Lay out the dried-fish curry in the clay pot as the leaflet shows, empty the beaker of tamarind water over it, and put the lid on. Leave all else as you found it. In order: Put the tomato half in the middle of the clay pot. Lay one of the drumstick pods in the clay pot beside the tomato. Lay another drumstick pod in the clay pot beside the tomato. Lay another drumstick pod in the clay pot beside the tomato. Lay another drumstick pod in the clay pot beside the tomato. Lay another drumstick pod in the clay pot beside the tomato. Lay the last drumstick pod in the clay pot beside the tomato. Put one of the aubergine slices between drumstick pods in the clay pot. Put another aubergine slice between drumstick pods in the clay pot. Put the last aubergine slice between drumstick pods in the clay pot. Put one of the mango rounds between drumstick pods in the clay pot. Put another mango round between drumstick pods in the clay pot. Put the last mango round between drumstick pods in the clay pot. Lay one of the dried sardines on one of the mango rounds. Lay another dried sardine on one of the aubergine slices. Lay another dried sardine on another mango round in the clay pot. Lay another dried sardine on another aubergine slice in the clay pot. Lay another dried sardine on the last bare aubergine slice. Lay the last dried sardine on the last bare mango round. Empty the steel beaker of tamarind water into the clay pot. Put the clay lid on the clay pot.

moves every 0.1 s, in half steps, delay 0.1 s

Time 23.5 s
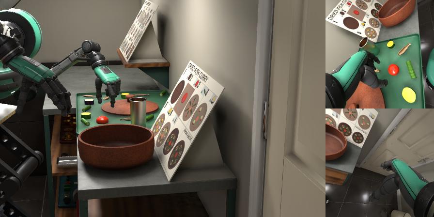C515 R427584549500600500600500491096t515488623i521606624m504606625r487607622l472604602e318539542 L445626725500600500429500571040t515491625i515416625m506456575r490460567l479461560e358618755

L485550476
L489550483e470510477
L494544492e477508480
L499534496
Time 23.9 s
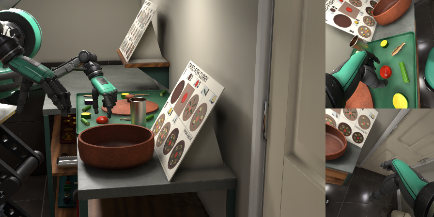C515 R427584549500600500600500491096t515488623i521606624m504606625r487607622l472604602e318540542 L443635720500600500429500571040t515491625i515416625m506456575r490460567l479461560e352620751

L500524500
L500514500
hold
hold
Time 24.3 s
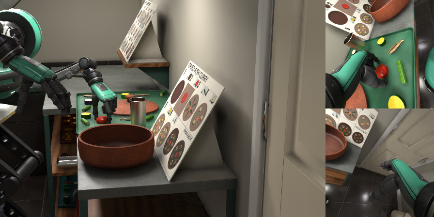C515 R427584549500600500600500491096t515488623i521606624m504606625r487607622l472604602e318540542 L442640720500600500429500571040t515491625i515416625m506456575r490460567l479461560e350620749

hold
L500504500
L499502502t500498500i500503500
Lt500496500i500505500
hold
L500502500t500496500i500505500
Lt500496500i500505500
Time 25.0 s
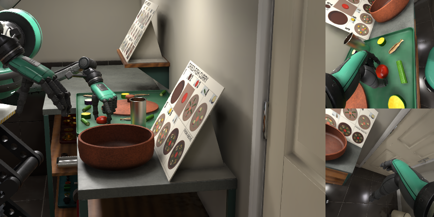C515 R427584549500600500600500491096t515488623i521606624m504606625r487607622l472604602e318540542 L442640720500600500429500571037t515490625i515418625m506456575r490460567l479461560e350620749

Li500505500
Lt500496500i500505500
Lt500496500i500505500
Lt500496500i500505500
Lt500496500i500505500
Lt500495500i500505500
Li500506500
Lt500495500
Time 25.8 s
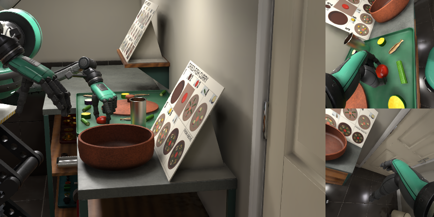C515 R427584549500600500600500491096t515488623i521606624m504606625r487607622l472604602e318540542 L442640720500600500429500571029t515484625i514425626m506457574r490460567l479461560e350620749

Lt500498499i501504499r500500499
Lt500493499i501508499m500500498r500500498l500500498
Lt501489498i502512498m500500497r500500497
Lt501488498i502513498m500500497r500500497l501500497
Lt501488498m500500497r500500497
